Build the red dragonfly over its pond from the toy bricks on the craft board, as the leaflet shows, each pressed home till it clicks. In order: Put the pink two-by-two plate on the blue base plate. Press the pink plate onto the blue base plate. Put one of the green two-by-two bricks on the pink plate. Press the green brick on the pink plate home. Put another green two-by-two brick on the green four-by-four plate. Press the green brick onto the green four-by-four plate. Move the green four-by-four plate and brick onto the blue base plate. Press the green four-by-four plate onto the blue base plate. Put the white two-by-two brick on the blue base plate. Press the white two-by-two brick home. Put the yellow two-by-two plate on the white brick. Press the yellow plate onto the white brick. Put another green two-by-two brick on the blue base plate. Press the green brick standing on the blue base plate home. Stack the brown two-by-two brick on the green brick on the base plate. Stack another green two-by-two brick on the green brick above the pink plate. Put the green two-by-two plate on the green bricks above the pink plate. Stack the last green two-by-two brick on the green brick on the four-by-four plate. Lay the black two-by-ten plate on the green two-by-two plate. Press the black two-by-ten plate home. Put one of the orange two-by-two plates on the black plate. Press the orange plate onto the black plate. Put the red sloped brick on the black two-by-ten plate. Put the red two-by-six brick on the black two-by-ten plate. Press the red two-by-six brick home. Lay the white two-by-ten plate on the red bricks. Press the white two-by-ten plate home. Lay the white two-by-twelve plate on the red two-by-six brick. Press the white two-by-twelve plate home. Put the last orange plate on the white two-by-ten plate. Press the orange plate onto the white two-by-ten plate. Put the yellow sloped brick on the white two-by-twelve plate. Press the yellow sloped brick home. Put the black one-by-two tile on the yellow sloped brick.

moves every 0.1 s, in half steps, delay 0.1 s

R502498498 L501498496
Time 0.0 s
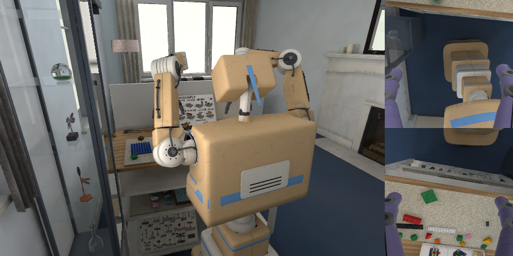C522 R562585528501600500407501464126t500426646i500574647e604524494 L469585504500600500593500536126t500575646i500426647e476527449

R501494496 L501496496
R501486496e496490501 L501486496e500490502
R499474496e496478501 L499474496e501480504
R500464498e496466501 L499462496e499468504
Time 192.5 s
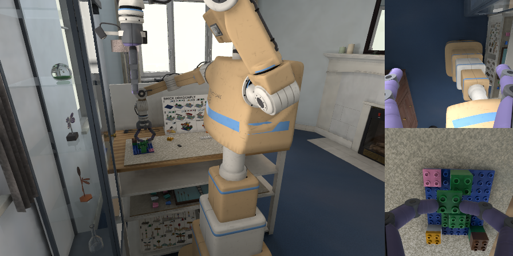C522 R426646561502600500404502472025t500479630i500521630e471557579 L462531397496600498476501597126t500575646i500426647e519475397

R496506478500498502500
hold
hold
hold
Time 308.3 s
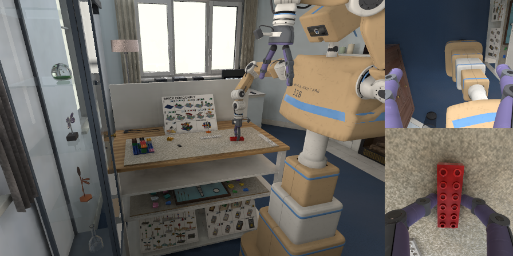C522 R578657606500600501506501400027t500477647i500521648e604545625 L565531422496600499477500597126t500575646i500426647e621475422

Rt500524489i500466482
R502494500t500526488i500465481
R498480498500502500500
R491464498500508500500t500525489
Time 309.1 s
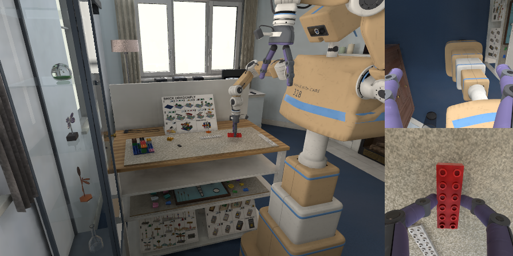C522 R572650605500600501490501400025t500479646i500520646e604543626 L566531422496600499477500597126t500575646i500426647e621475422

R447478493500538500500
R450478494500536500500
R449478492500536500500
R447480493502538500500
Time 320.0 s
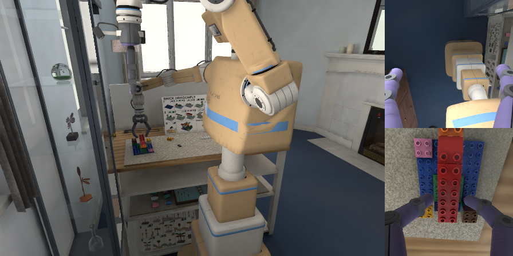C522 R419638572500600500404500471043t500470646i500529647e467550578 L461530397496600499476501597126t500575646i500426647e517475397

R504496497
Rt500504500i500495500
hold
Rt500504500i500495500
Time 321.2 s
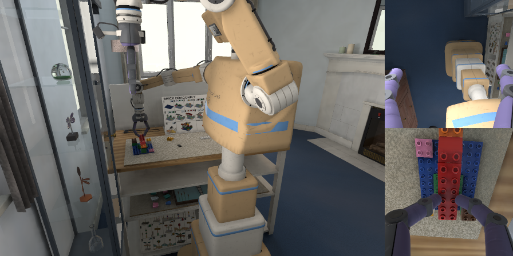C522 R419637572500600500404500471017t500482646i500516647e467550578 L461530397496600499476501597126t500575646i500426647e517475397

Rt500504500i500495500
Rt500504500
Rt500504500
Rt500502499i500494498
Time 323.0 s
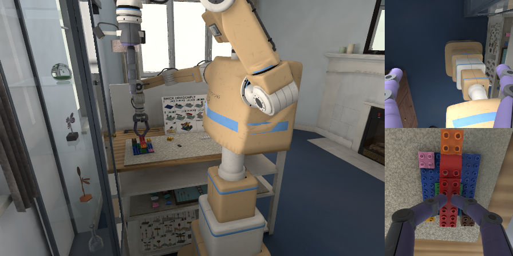C522 R421636566501600500405501470004t500490646i500510646e468550579 L461530397496600499476501597126t500575646i500426647e517475397

R505510495
R504512499
R506514501i500501501
R506518501t500501500
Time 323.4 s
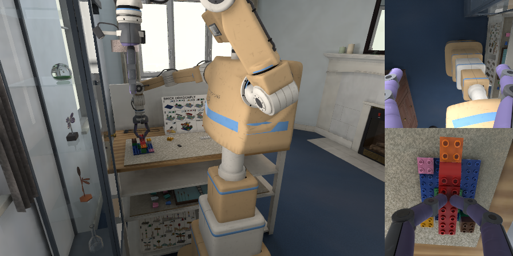C522 R422638565500600500405500470003t500489646i500509645e468551578 L461530397496600499476500597126t500575646i500426647e517475397

R507520503t500504498i500497500
R509520502502500498500t500508496i500493498
R509516502t500513495i500488496
R502496502t500511496i500488495
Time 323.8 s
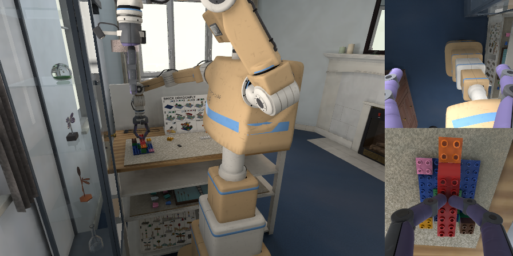C522 R422639565501600500405501470000t500492644i500505643e468552578 L462531396496600499476500597126t500575646i500426647e517475397

R500478502
R500474500t500508496i500490495
R504478501t500496501i500505503
R502484510
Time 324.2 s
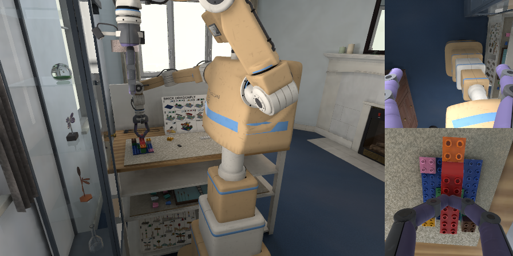C522 R422637565501600500405501470000t500493644i500505644e468550578 L461531397496600498476501597126t500575646i500426647e517476397

R495486526
R488490539t500499501
R485492548e487486486
R487494548e485486485
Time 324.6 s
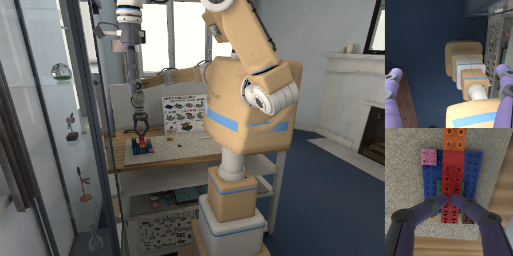C522 R420635570501600500405501470003t500490646i500509646e468549578 L461530397496600499476500597126t500575646i500426647e517475397

R489496543
R494504530
R497512517
R501516506
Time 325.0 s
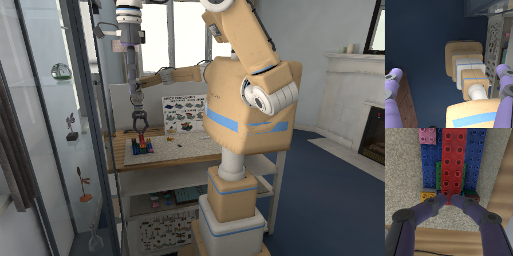C522 R417635579501600500405501470003t500490646i500510646e465548576 L461530397496600498476501597126t500575646i500426647e517475397

R504514499
R506512499
R506514499
R508518498
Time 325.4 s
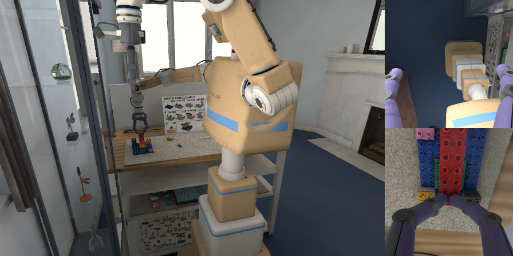C522 R416638580501600500405501470002t500490646i500508645e464549574 L461530396496600499476500597126t500575646i500426647e517475397

R508522498i500504503
Ri500506504
R504510497i500508505
R504496497t500498501i500509505
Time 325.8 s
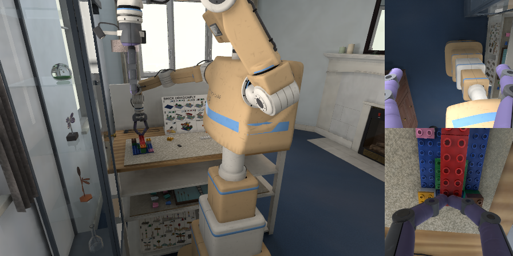C522 R417639581501600500405501470000t500491645i500505644e464550573 L462530397496600499476500597126t500575646i500426647e517476397

R504480497i500510505
R503476495t500499501i500510505
R505478497i500505502
R507486496i500499499
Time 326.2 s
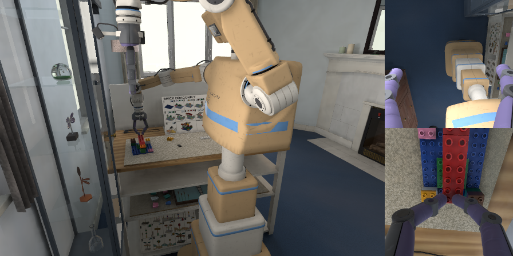C522 R416637580501600500405501470007t500489646i500513649e464549574 L461531397496600498476501597126t500575646i500426647e517476397

Rt500501500i500496498
Ri500496498
hold
R504496497
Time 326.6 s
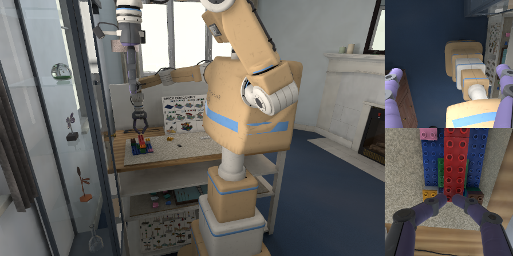C522 R417636580501600501405501470005t500490647i500511648e465548575 L461530397496600499476500597126t500575646i500426647e517475397

R497502495
R490508492500502500500
R492510491
R499510496
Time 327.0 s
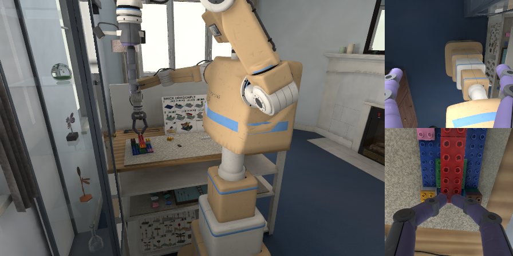C522 R415637580501600500404501470004t500490647i500510647e463549572 L461530397496600498476501597126t500575646i500426647e517475397

R504510499
R506514499
R506518499
R506522499t500499500
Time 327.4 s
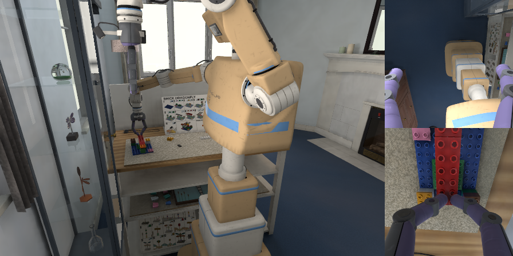C522 R415638579501600500404501471003t500490646i500510646e461550569 L462530396496600499476500597126t500575646i500426647e517475397

hold
hold
R506506499
R506490499
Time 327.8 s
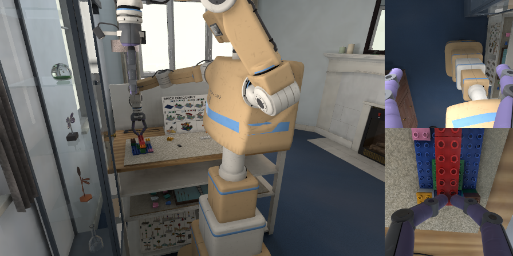C522 R415638579501600500404501471003t500490645i500510646e461551568 L461531396496600499476500597126t500575646i500426647e517476397

R506484499
R507482496
R512484481
R516486468
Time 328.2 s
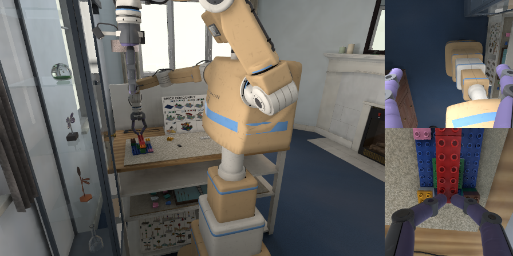C522 R414637579501600500404502471004t500489646i500510647e462549571 L461531397496600498476501597126t500575646i500426647e517476397

R520488457e510490516
R520490451e509488512
R522492448e506490509
R521496453e500496502
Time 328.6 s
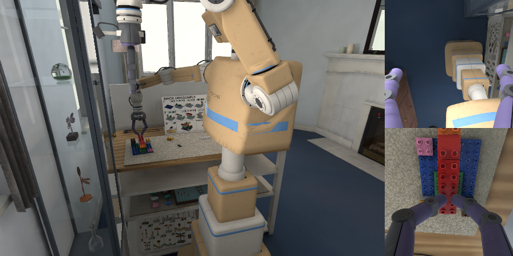C522 R417635572501600501404501471004t500489646i500510647e465547576 L461530397496600499476501597126t500575646i500426647e517475397

R515504466e495500495
R508512480e492504489
R506516491
R503514495
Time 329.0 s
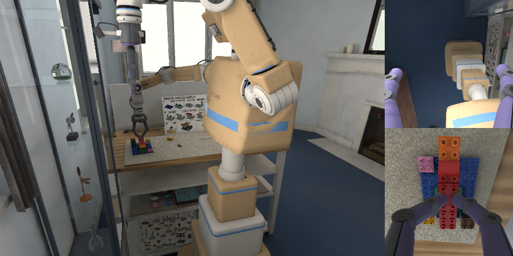C522 R420636565501600501404501471004t500489646i500510647e465546576 L461530397496600499476500597126t500575646i500426647e517475397

R504512497
R504514499t500501500
R504518499
R504520499
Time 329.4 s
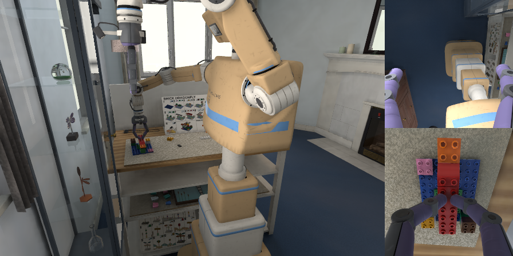C522 R420638564501600500404501471004t500489646i500509646e465547576 L462530397496600499476500597126t500575646i500426647e517475397

R504522499
R504518499
R506504499t500501501
R506490499
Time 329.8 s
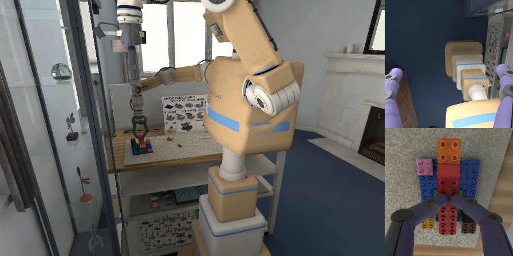C522 R420638564501600500404501471004t500489645i500510646e465548575 L462531396496600499476500597126t500575646i500426647e517476397

R504484499
R504480499
R505484497t500499500
hold
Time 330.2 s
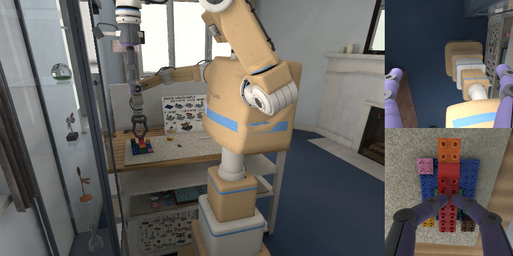C522 R420637564502600500404502471003t500490646i500510647e466547576 L461531397496600498476501597126t500575646i500426647e517475397

hold
hold
hold
hold
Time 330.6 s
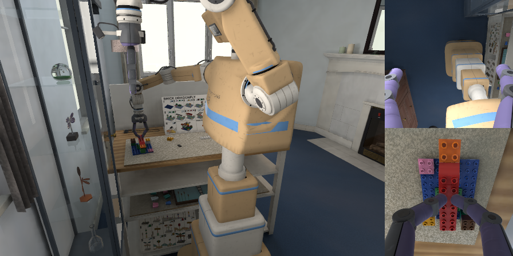C522 R420636564501600500404501471004t500489646i500510647e466546577 L461530397496600499476501597126t500575646i500426647e517475397

R502488508
R498482519
R493490534
R487502548
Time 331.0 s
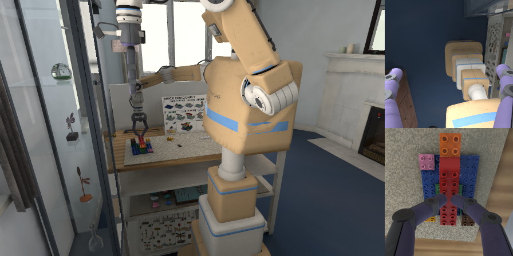C522 R419634567501600500404501471004t500489646i500510647e466546577 L461530397496600499476500597126t500575646i500426647e517475397

R486508552
R487508548
R489508537
R493506526
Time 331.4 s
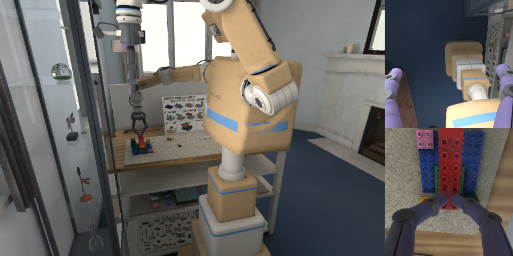C522 R416636578502600500404502471004t500489646i500510647e464547574 L461530397496600498476501597126t500575646i500426647e517475397

R499506513500498502500
R502508502
R504508499
R506512499
